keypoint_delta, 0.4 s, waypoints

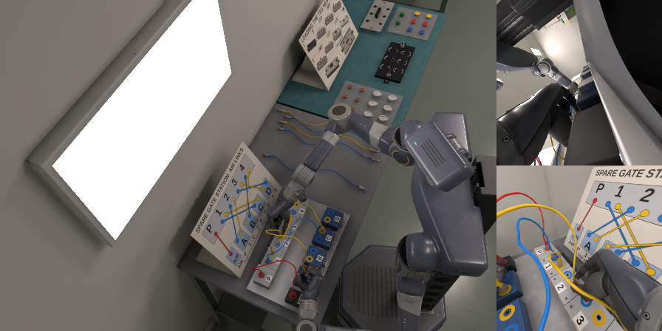R -45 1558 727, 5 82 -57, -99 -4 -14, 0, tips 17 35 124, 16 57 126, 6 44 67, -10 41 60, -21 40 54. L 31 1561 587, -47 13 87, -87 10 -49, 0, tips 15 -37 107, 19 -56 109, 7 -46 63, -11 -43 56, -22 -42 51. Base. Camera 1633, -9 83 55, 99 11 0

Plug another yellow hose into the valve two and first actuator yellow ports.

R500498498506501503497501502t499511497i501489496m500500500r500500500l500500498 L500496502497505498505504503t504486492i503514491m500501500r500500500l501501501 B500500500
